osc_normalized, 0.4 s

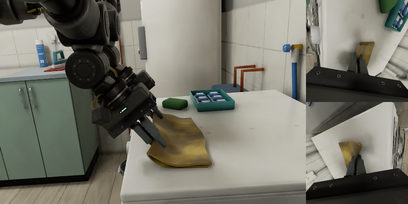R 591 -92 37, 59 0 -81, -81 0 -59, 5. L 591 79 36, 59 0 -81, 81 1 59, 5. Camera 594 -564 266, -2 96 -28, 100 0 -7

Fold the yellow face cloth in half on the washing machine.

[-0.008, -0.003, -0.004, 0.000, 0.000, 0.000, 1.00, -0.004, -0.001, -0.003, 0.000, 0.000, 0.000, 0.92]
